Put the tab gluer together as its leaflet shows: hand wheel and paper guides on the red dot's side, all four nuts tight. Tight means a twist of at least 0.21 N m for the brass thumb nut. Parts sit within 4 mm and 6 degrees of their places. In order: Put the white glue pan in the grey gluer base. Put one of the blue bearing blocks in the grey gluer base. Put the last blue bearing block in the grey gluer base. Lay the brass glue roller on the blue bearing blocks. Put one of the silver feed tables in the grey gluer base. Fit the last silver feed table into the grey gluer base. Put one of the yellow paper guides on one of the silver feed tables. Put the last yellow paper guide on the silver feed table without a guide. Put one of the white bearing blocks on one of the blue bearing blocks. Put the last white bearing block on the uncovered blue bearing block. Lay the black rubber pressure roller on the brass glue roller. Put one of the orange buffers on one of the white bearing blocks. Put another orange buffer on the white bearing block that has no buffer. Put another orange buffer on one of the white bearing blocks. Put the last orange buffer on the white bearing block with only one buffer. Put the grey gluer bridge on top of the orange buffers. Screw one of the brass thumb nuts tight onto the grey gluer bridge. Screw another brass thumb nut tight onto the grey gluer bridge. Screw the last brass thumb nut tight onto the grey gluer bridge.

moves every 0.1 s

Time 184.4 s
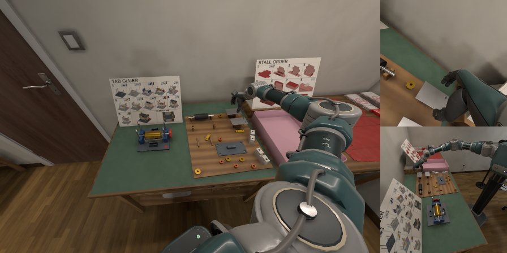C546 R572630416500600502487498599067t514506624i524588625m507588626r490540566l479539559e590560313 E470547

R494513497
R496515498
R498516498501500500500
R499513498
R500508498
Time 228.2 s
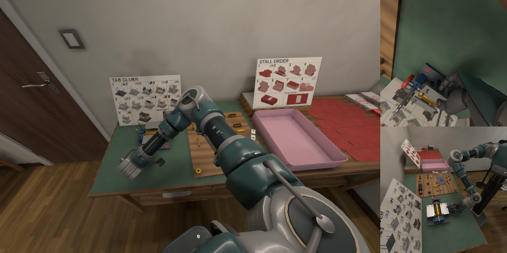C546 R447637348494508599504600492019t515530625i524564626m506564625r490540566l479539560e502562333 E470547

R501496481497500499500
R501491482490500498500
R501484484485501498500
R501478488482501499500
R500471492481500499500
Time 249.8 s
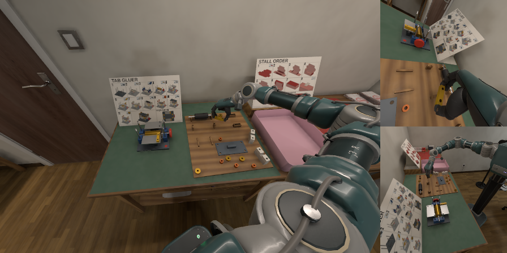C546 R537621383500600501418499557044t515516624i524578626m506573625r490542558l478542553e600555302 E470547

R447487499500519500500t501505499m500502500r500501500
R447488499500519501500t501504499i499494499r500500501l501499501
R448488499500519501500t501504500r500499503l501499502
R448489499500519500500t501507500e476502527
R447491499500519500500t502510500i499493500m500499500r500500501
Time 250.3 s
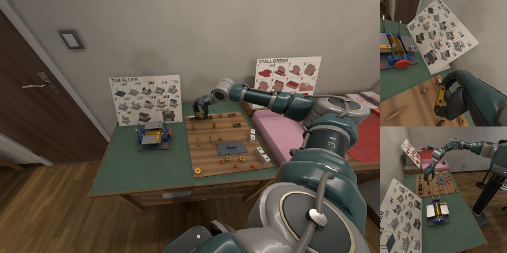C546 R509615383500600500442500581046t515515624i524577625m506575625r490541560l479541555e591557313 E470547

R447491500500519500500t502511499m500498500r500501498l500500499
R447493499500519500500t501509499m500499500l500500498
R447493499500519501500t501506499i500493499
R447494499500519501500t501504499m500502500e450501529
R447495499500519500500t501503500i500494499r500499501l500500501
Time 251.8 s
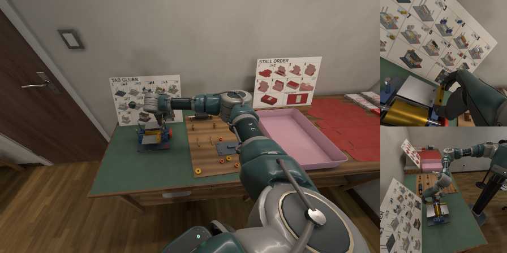C546 R456627384500600500505500600045t515516624i524578625m506573625r490542559l479541553e535567337 E470547

hold
Rt501506500i499494500l500500501
Rr500499501
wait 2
Rt500505499m500501500r500500501l501500501
Rt500504499i500495499r500500502
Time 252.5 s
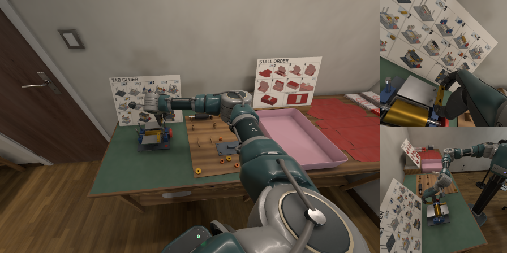C546 R457627384500600500505500600046t515515624i524578626m506575625r490541560l479541554e535567337 E470547

R500499499m500501500l500499502
Rr500500502l500499502
Rt501508500i499494499m500499500l500500501
Rt501511499i499492499m500497500r500500498l500501498
hold
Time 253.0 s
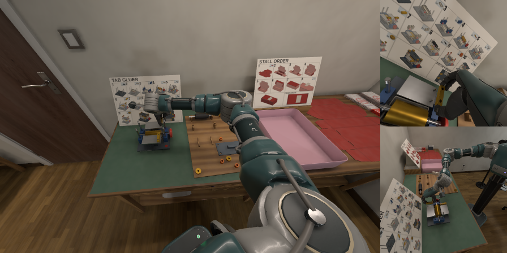C546 R457627384500600500505500600045t514516624i524577626m506573625r490541561l478540555e535567337 E470547

R499500499501500499500t502509499m500499500r500500497
R496500498501501498500t502507499i499493499m500501500r499501498l500501498
R492500497502501497500t502505500i499494499m500502500l501500499
R491501498502501497500t501504500m500502500r500500501l501500501
R494502498502501498500i499495500r500499502l501499502
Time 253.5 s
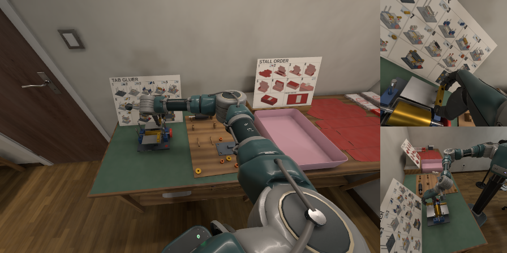C546 R454628384504600502506498600046t515514625i524577625m506575625r490542559l479541554e531567337 E470547

R497502498t501506500r500499502
Rt501508499i500494499m500499500
R500501499r500500499
R500502499t501507499l500500499
R499503499t501506499
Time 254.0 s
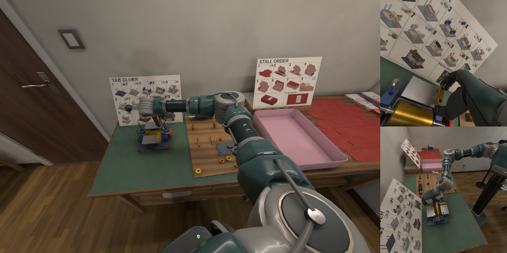C546 R454629384504600503507497600045t515515624i524578625m506574625r490541560l479540554e530568337 E470547

R499503498m500501500
R500504498t501506500
R500504499
R500505499t501508500m500499500
R500506499r500501499
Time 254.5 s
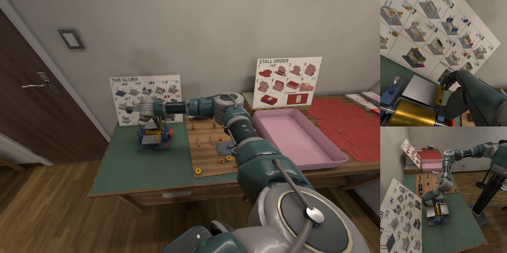C546 R454632384504600503507497600045t515515625i524577625m506574625r490541559l479540554e530569337 E470547

R500504498t501508499
Rt501507499
Rt501505499m500501500
Ri499494500r500500501l500500501
Rr500499502
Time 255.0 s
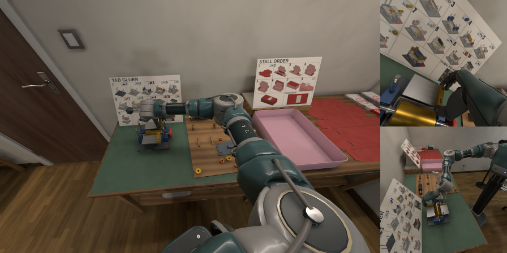C546 R454633384504600503507497600046t515515624i524578626m506575625r490542559l478540554e530570337 E470547

Rt501506500
Rt501507500
Rr500500499
Rt501505499i499495499
Rt500501500i500498500r500501500
Rt500499500i500501500r500500501
Rt500499500m500502500
Rt500498500i500502500m500503500
Rt500497500i500502500m500503500
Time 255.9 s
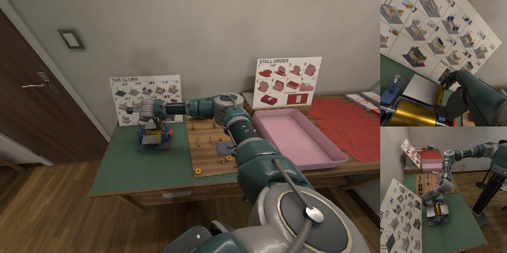C546 R454633384504600503507497600049t515513625i524579626m506577625r490541561l478540555e530570337 E470547

Rt500495500i500506500m500507500r500500501l500500501
Rr500500502l500499502
Rt500498500i500503500r500499503l501499503
Rm500502501r500499503
R499498499r500500502l500500502
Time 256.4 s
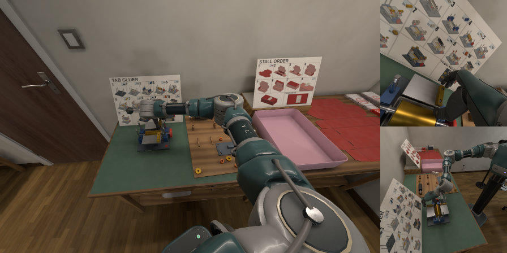C546 R454633384504600503507497600060t515509625i524585626m506584625r490540564l479539558e530570337 E470547

R499488499m500501500r500500502l500500502
R502478498e504488502
R514474494500499500500e518485502
R528476489500498500500e531486501
R542482485500497500500
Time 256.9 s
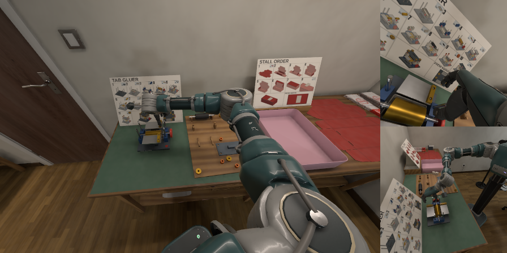C546 R458625382504600503506497600061t515509625i524585626m506585625r490540566l479539559e538564337 E470547

R549487483500496500500
R553491482499496500500
R553493481499496500500
R553495481499496500500
R553496481499497500500
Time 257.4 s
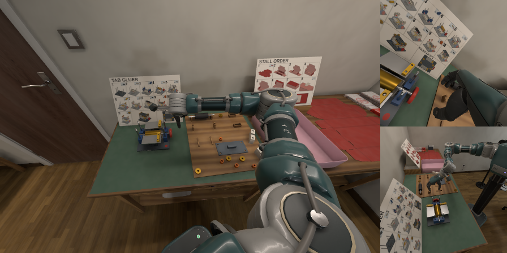C546 R484619373503600503499497600061t515509625i524585626m506585625r490540566l479539559e567561330 E470547

R553497481499497500500e553491470
R553498481500496500500e551490465
R553498481500496500500e551491459
R554499481499496500500
R554500481499497500500
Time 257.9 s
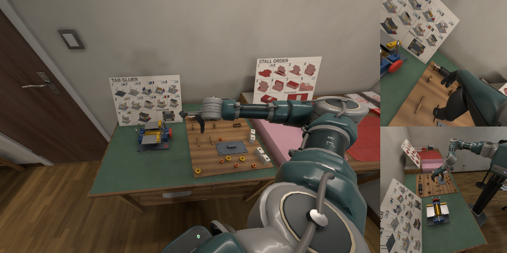C546 R515618363502600502491498600061t515509625i524585626m506585625r490540566l479539559e593557310 E470547

R553500481499497500500
R553501481500496500500
R553502481500496500500
R553502480499496500500e525487439
R553503480499497500500e520488438
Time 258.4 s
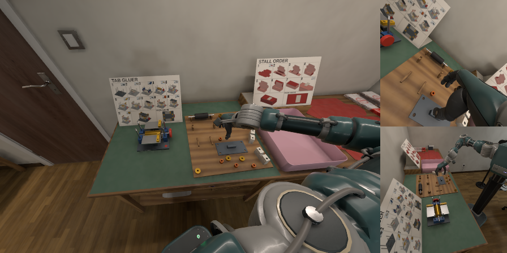C546 R543619353502600501485499599061t515509625i524585626m506585625r490540566l479539559e610550280 E470547

R553504481500497501500e513486441
R553505481500496501500e507483446
R553505481499496500500e503480452
R552507481499497500500
R551509482499497500500
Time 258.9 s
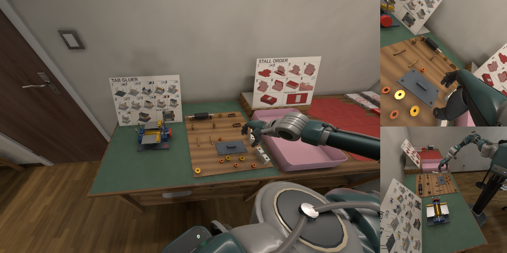C546 R568621344501600501479499598061t515509625i524585626m506585625r490540566l479539559e614541254 E470547

R549510483499496500500
R544511486500497500500e496482488
R536512489501498500500e499498490
R522515492500498500500
R510516496
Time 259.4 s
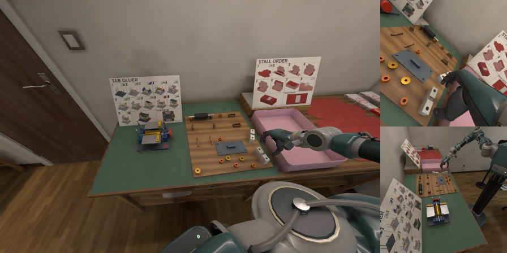C546 R592628336499600501474499596061t515509625i524585626m506585625r490540566l479539559e612534246 E470547

R502511499
hold
hold
hold
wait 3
R497500500
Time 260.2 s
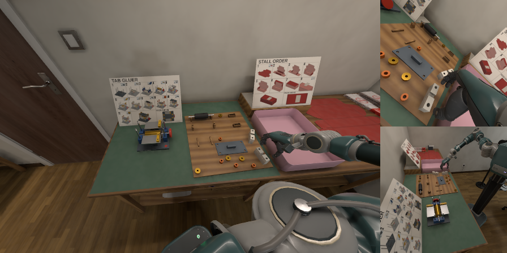C546 R593631336500600500473500596061t515509625i524585626m506585625r490540566l479539559e612536247 E470547

R497501501
R497500501
hold
hold
hold
R496503499t500494500i499506499m500506500
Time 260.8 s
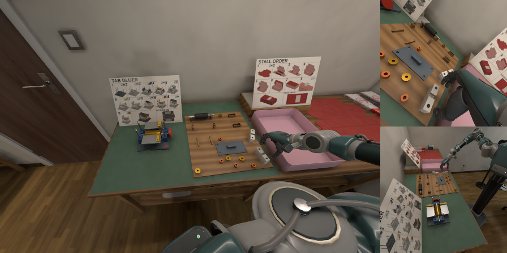C546 R592631336500600500473500596061t515509625i524585626m506585625r490540566l479539559e612535248 E470547

R494506499500499499500t500489500i499511499m500511500
R493507499t500484500i499512500m500515500
R494506499m500511500
R494506498i500506500
R494507499
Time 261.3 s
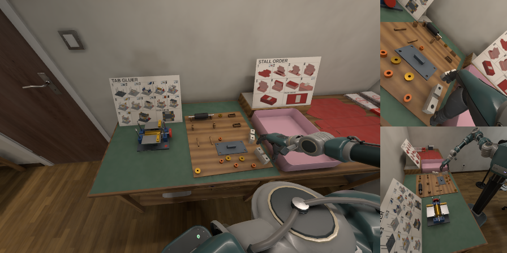C546 R590634335500600500472500596093t515492624i523599626m506601625r490540566l479539559e612535250 E470547

R495510499
R497514500
R498514500
R498512500
R498510499
